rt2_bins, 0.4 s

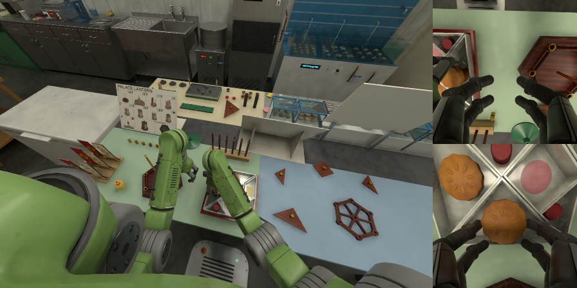R 396 99 910, 0 0 -100, -100 -2 0, 66, tips 19 -42 147, 18 40 147, -18 35 146, -18 -35 146. L 377 232 1006, 0 0 -100, -1 100 0, 35, tips 18 26 147, 18 -25 146, -18 -26 147, -18 25 147. Base. Camera 105 19 1657, 59 14 -79, 24 -97 0

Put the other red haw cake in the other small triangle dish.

0 128 128 124 128 128 128 151 128 128 128 128 128 128 128 128 128 128 128 128 128 128 128 128 128 128 185 128 128 128 128 128 128 128 128 128 128 128 128 128 128 128
